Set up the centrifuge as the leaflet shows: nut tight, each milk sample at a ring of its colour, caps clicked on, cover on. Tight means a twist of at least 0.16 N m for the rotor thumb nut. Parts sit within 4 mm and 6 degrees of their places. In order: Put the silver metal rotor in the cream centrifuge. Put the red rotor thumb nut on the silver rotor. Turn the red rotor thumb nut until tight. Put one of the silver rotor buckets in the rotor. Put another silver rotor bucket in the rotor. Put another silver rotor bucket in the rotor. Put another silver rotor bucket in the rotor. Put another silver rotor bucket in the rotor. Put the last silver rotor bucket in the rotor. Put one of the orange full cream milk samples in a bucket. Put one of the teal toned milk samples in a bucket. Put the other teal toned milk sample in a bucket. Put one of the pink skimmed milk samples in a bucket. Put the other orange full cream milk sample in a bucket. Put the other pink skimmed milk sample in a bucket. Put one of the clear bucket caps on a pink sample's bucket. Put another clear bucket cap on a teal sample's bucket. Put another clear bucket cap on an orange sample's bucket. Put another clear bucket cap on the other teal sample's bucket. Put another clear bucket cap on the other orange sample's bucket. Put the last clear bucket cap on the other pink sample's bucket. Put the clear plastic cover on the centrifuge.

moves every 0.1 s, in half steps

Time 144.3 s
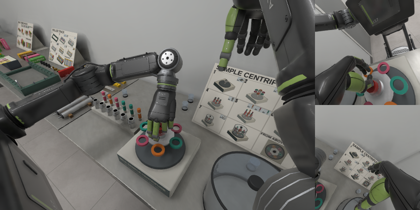C539 R542533330500600500567500574096t515488623i521606624m504606625r487607622l472604602e528531253 L498595334500600499528501596013t523452615i524425625m506424625r490460566l479461559e440566369

L514518533502450500500t476558504
L514518533502434500500t475557504
L514518533502418500500e433500554
L512520535500406502500t474556503
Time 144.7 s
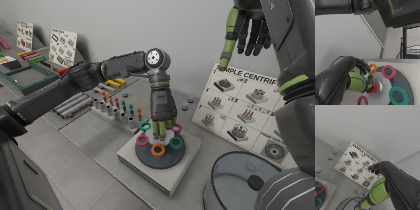C539 R542533330500600500567500574096t515488623i521606624m504606625r487607622l472604602e528531252 L499595334500600500482500598015t524454618i524425625m506424625r490460566l479461559e430567377

L510520535500402502500t472555502
L508520536502402500500e430472534
L504522538502402500500
L502520538502402500500t471544497
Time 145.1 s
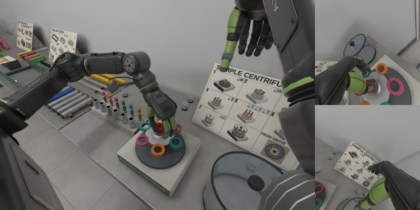C539 R543533330500600500567500574096t515488623i521606624m504606625r487607622l472604602e528531253 L500595333501600499429501570026t525465623i524425625m506424625r490460566l479461559e416560384

L496522536500406502500t472541497
L490522533500408502500t473538496e479434487
L488520531500408502500t476533496
L494500504500410498500t503492500
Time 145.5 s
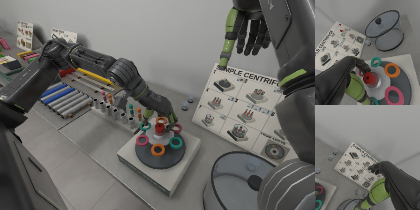C539 R543534333500600500567500574096t515488623i521606624m504606625r487607622l472604602e528530253 L500598339500600499400500501064t498503621i524425625m506424625r490460566l479461559e411546382

L499498492502408500500t514483504
L501496490502404500500t515481503e550446443
L500496494500404500500t509488501
L498498500500404500500t504493500
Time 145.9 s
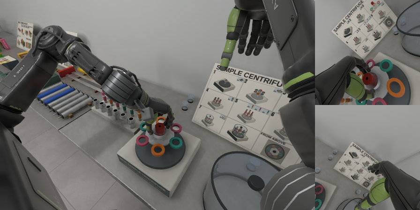C539 R543533330500600500567500574096t515488623i521606624m504606625r487607622l472604602e528530252 L500598338500600499422500438045t513484624i524425625m506424625r490460566l479461559e421536371

L496500502500404502500e564476428
L496498502502406502500t501499500e564494436
L496496500502416500500e562530462
L496498498502432500500e553544477
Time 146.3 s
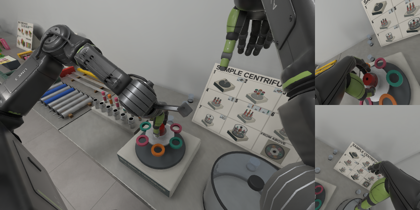C539 R543534331500600500567500574096t515488623i521606624m504606625r487607622l472604602e528530252 L500597338501600500477500403042t515481624i524425625m506424625r490460566l479461559e434536360

L496500500500448502500
L496498500500464502500
L496498498500482500500
hold
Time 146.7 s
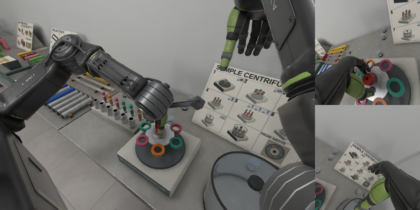C539 R543534331500600500567500574096t515488623i521606624m504606625r487607622l472604602e528530252 L500598338500600500505500400042t515481624i524425625m506424625r490460566l479461559e439539356

hold
L498498500500500500500
hold
hold
L496494500
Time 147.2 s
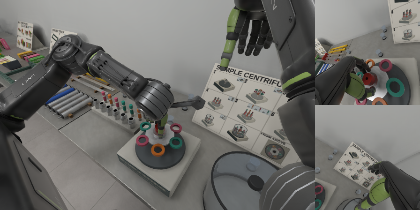C539 R543534331500600500567500574096t515488623i521606624m504606625r487607622l472604602e528530252 L500598338500600500506500400042t515481624i524425625m506424625r490460566l479461559e439539356

L496490500
L498490500
hold
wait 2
Lt500496500i500504500m500504500
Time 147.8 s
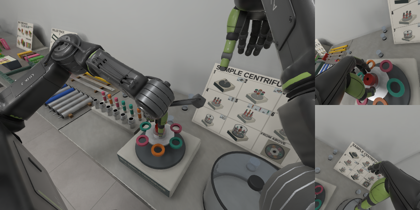C539 R543534331500600500567500574096t515488623i521606624m504606625r487607622l472604602e528530252 L500596338500600500505500400042t515481624i524425625m506424625r490460566l479461559e439539356

hold
Lt500496500i500504500m500504500
Lt500496500i500504500m500504500
Li500504500m500504500
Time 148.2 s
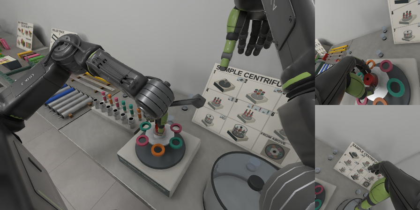C539 R543534331500600500567500574096t515488623i521606624m504606625r487607622l472604602e528530252 L500596338500600500505500400033t515477624i524429625m506429625r490460566l479461559e439539356

Lt500497500i500504500m500504500
Lt500496500i500504500m500504500
Lt500501500i500504500m500499500
Lt501489497i499504499m500505498r500500499
Lt502477493i499509497m500510496r500500497l500500497
Lt503472491i498511496m500513495
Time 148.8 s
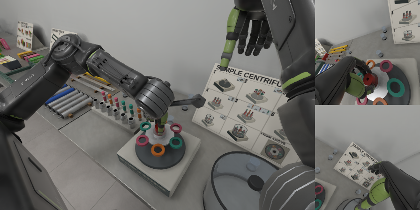C539 R543534331500600500567500574096t515488623i521606624m504606625r487607622l472604602e528530252 L500597338500600500505500400026t515474624i524433625m506433625r490460565l479461559e439539356

Lt502479494i499509498m499510497r500500497l501500497
L496498500t502478493i499510497m499511496r500500497l501499498
Lt502476492i498511497m499512496l501499498
Lt503473491i498513496m500514495r500500497l500500498
Lt503473490l500500498
L496498500500502500500t503470489i498514496m500515494r500499497l500500498
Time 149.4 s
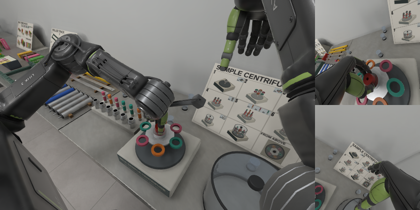C539 R543534331500600500567500574096t515488623i521606624m504606625r487607622l472604602e528530252 L500597338500600500505500400025t515473624i524434625m506433625r490460560l479460554e439539356

L496498500500506500500l500499498
L496498500500508500500r500499498
L496498500500510500500m499515494r500499498l500499499
L496498500500514500500
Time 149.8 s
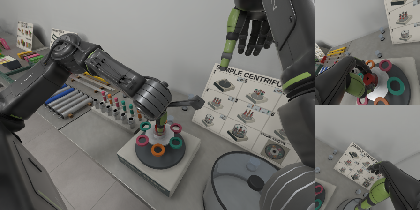C539 R543534331500600500567500574096t515488623i521606624m504606625r487607622l472604602e528530252 L500597338500600500500500400024t516473624i524434625m507433625r490459557l479459552e438539357

L496498500500514500500
L496498500500512500500i498514495r499499499l500499499
L498498500500510498500
L498498500500508498500
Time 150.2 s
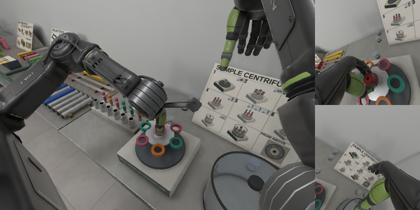C539 R543534331500600500567500574096t515488623i521606624m504606625r487607622l472604602e528530252 L500597338500600500492500400024t518473624i523434625m506434625r490458556l478458551e437539358

L498498500500506500500t499470488r500499500
hold
hold
Lt497470489
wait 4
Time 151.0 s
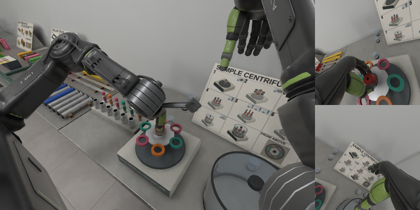C539 R543534331500600500567500574096t515488623i521606624m504606625r487607622l472604602e528530252 L500597338500600500488500401024t518473624i523434625m506434625r490457556l478458551e437539359

L498498500500504500500t496470489
L498498500500508500500
L498498500500512498500
L496498500500514498500
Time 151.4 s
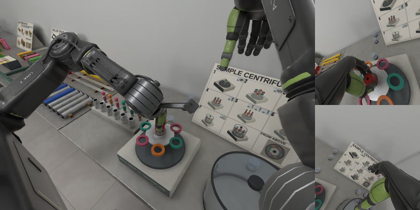C539 R543534331500600500567500574096t515488623i521606624m504606625r487607622l472604602e528530252 L500597338500600500484500401023t518473624i523434625m506434625r490457556l478458551e436539360

L496498500502518500500t495470488
L496498502502518500500
L496498502500516500500t492471488m500513495
L496498502500514500500
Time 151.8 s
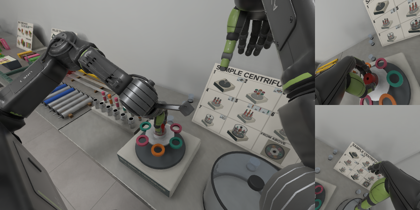C539 R543534331500600500567500574096t515488623i521606624m504606625r487607622l472604602e528530252 L500597338500600500473500404023t520472624i523434625m505435625r490457556l478458551e434539362

L498498500500512500500
hold
Lt490471488i499514496
hold
Lt489471488
hold
L496496502t488471488i498513496
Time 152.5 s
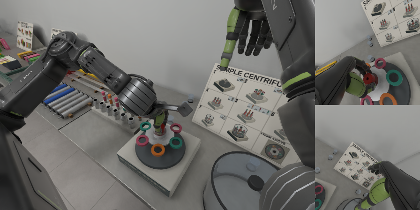C539 R543534331500600500567500574096t515488623i521606624m504606625r487607622l472604602e528530252 L500596338500600500469500405022t520472624i524434625m505435625r490457556l478458551e434539362

hold
L496498502500504500500t487471488
L496498502500508500500
L496498502500510500500
L496496502500512500500
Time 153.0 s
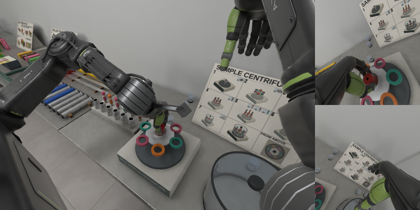C539 R543534331500600500567500574096t515488623i521606624m504606625r487607622l472604602e528530252 L500596338500600500466500406022t520472624i523434625m505435625r490457556l478458551e433539363

L496496502500516500500
L496496502500520498500
L494496502500520498500e485496513
L494496502500518500500
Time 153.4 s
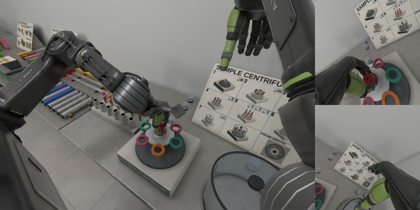C539 R543534331500600500567500574096t515488623i521606624m504606625r487607622l472604602e528530252 L500596338500600500455500410022t521472624i523434625m504435625r490457556l478458551e431539365

L494496502500516500500
L496496502500514500500
hold
hold
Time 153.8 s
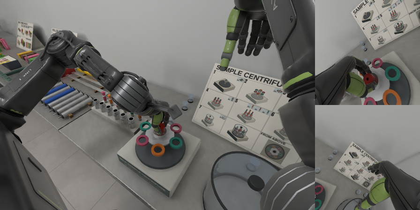C539 R543534331500600500567500574096t515488623i521606624m504606625r487607622l472604602e528530252 L500596338500600500451500413022t522472624i523434625m504435625r490457556l478458551e430539366

hold
Lt495486496i500507498m501506498
Lt501500500i500500501m500501500
Lt500502500i500498500m500498500
L496498500t498504500i500496500m500495500
Lt495507500i500493500m500492500r500501502l500501501
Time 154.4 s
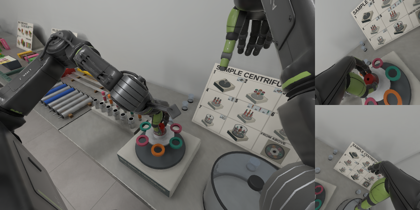C539 R543534331500600500567500574096t515488623i521606624m504606625r487607622l472604602e528530252 L500596338500600500450500414027t525475624i523432625m504433625r490457556l478458551e429539367

Lt492507500i500494500m501494500r500500504l501503503
Lt491505500i500497500r500501504l501502506
Lt495501500m501499500r500503504l500501504
Lt498499500m501499500r500502504l500501502
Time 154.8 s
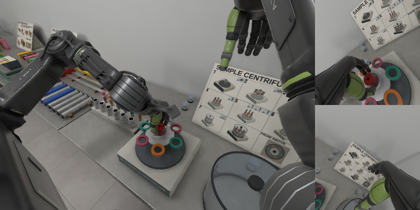C539 R543534331500600500567500574096t515488623i521606624m504606625r487607622l472604602e528530252 L500596338500600500449500414039t516481624i523427625m505428625r490458560l479460555e429539367

Lr500501505l500500502
L498490500
L496480500r500500502l500500503
L496464500r500500501
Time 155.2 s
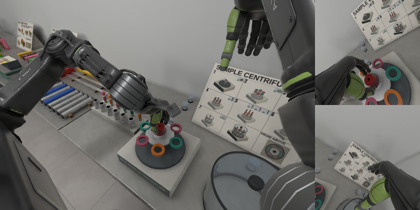C539 R543534331500600500567500574096t515488623i521606624m504606625r487607622l472604602e528530252 L500595338500600500449500414038t516480624i523427625m506427625r490460565l478460558e429538367

L496450500500502500500
L490448507500508500500l501500501
L479456517500518500500
L470472528500526500500
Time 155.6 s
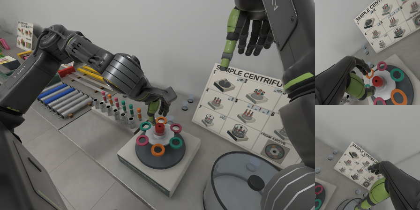C539 R543534331500600500567500574096t515488623i521606624m504606625r487607622l472604602e528530252 L499586339500600500446500416038t516480624i523427625m506427625r490460566l479461559e424535368

L464490534500532500500e441508546
L462502536500534500500
L460504537500534500500
L462502536500534498500
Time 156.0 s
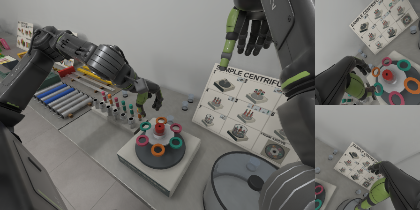C539 R543534331500600500567500574096t515488623i521606624m504606625r487607622l472604602e528530252 L491584347500600500425500434038t516480624i523427625m506427625r490460566l479461560e411538378

L462502536500534498500
L462502538500536500500
L464502538500536500500
L464502536500534500500
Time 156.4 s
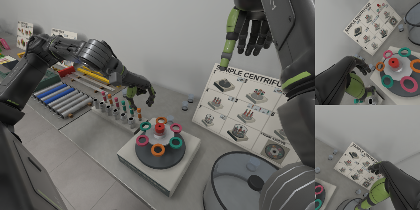C539 R543534331500600500567500574096t515488623i521606624m504606625r487607622l472604602e528530252 L484585356500600500410501455038t516480624i523427625m506427625r490460566l479461560e397546386

L464502534500534500500e437528520
L464502534500534500500
L462502534500534500500
L462504534500534500500
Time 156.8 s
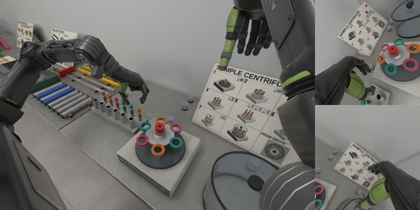C539 R543533331500600500567500574096t515488623i521606624m504606625r487607622l472604602e528530252 L477586362500600500403501476038t516480624i523427625m506427625r490460566l479461560e383552390

L464504536500534500500
L468520536500534502500
L472546532500530502500
L477568521500522500500
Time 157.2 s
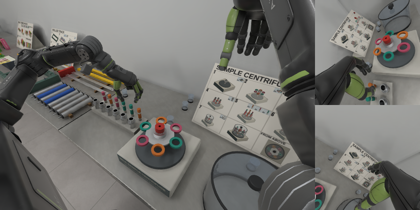C539 R543533331500600500567500574096t515488623i521606624m504606625r487607622l472604602e528530252 L470590370500600500400500501038t516480624i523427625m506427625r490460566l479461560e374561392

L487578511500512500500
L494572502e486528503
L496560500
L498546498
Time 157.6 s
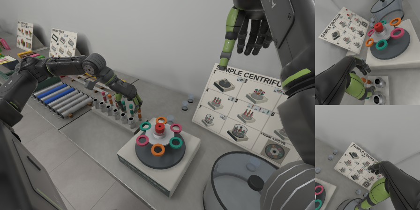C539 R543533331500600500567500574096t515488623i521606624m504606625r487607622l472604602e528530251 L467607373500600500400500509038t516480624i523427625m506427625r490460566l479461560e370568392

L500532496
L500516496
hold
L498500498
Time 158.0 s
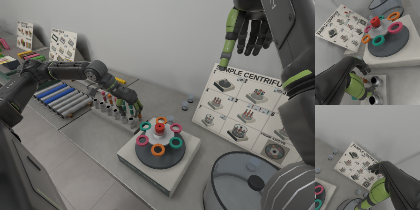C539 R543534331500600500567500574096t515488623i521606624m504606625r487607622l472604602e528530251 L467612373500600500400500509038t516480624i523427625m506427625r490460566l479461560e370570393

hold
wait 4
L502498498
hold
hold
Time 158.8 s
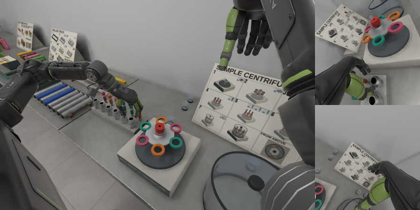C539 R543533331500600500567500574096t515488623i521606624m504606625r487607622l472604602e528530251 L468612373500600500400500509038t516480624i523427625m506427625r490460566l479461560e370570393

hold
L498504496
L500510496
L500518496
L500522496
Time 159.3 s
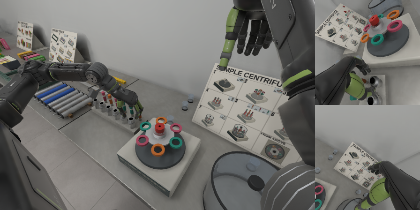C539 R543533331500600500567500574096t515488623i521606624m504606625r487607622l472604602e528530251 L468614372500600500400500509038t516480624i523427625m506427625r490460566l479461560e370571393

L500522496
L500518498
L500514500
L500510500
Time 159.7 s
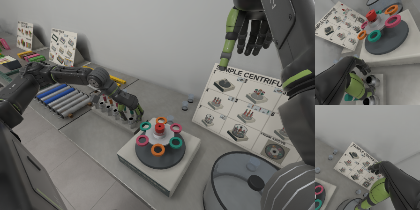C539 R543534331500600500567500574096t515488623i521606624m504606625r487607622l472604602e528530251 L468619372500600500400500509038t516480624i523427625m506427625r490460566l479461560e370573393

hold
hold
hold
Lt499496500i500505500m500504500
hold
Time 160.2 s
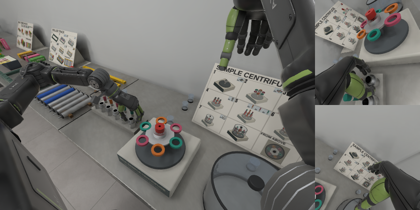C539 R543534331500600500567500574096t515488623i521606624m504606625r487607622l472604602e528530251 L468619372500600500400500509037t515479624i523428625m506427625r490460566l479461560e370573393

Lt500496500i500505500m500504500
Lt500496500i500505500m500504500
Li500505500m500504500
Lt500496500i500505500m500504500
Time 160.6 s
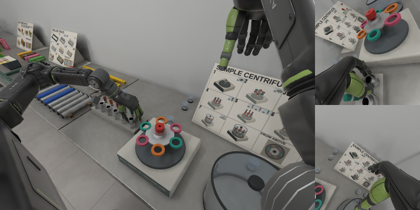C539 R543534331500600500567500574096t515488623i521606624m504606625r487607622l472604602e528530251 L468619372500600500400500509025t515474624i523435625m506433625r490460566l479461560e370573393

Lt500496500i500505500m500504500
Lt500496500i500505500m500504500
Lt500501500i500503500m500499500
Lt501492498i500503499m500503499r500500499l500500499
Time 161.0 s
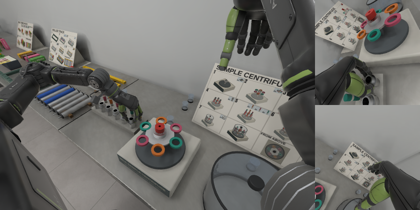C539 R543534331500600500567500574096t515488623i521606624m504606625r487607622l472604602e528530251 L468619372500600500400500509022t515474625i524438626m506435625r490460566l479461560e370573393

Lt501484496i499506498m500506498r500500497l500500497
Lt502481495i499507497m500507497
Lt501486496i499506497r500500497
Lt502487496i498509497m500506498r500500497l501499498
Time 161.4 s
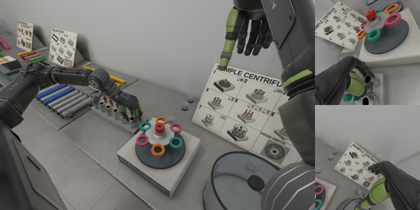C539 R543534331500600500567500574096t515488623i521606624m504606625r487607622l472604602e528530251 L468619372500600500400500509018t515470624i524438626m506436625r490460563l479461557e370573393

Li498510497l501499498
Lt502487496r500500497l501499498
Lt502486496m500506498r500500497l500500498
L498492498i498510497l500500498
L498482498t502485496i498511497r500499497l500500498
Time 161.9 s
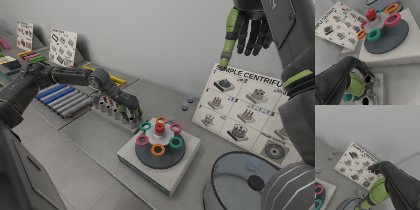C539 R543534331500600500567500574096t515488623i521606624m504606625r487607622l472604602e528530251 L468619372500600500400500509018t515470624i524438625m506437625r490460559l479460554e370573393

L500472498l500499498
L500468498m500506498
L500464498t502484495i498511496r500499499l500499499e502478498
L500460498t502483495m500507498
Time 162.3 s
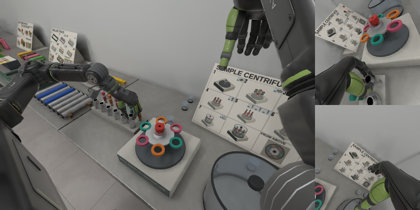C539 R543534331500600500567500574096t515488623i521606624m504606625r487607622l472604602e528530252 L468613372500600500400500509017t515470624i524438626m506437625r490459557l478459552e371570393

L498452498t502482494m500507497r500499499
L498440500t503481494i498512496m499508497r499499499
L498430500
L498414500r500499500
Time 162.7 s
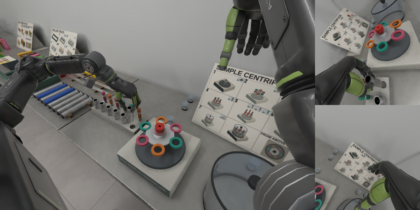C539 R543533331500600500567500574096t515488623i521606624m504606625r487607622l472604602e527531252 L468601372500600500400500509017t515470624i525438626m506437625r490458556l478458551e371565392

L500402498
L504394494e522452495
L517398481
L536410464
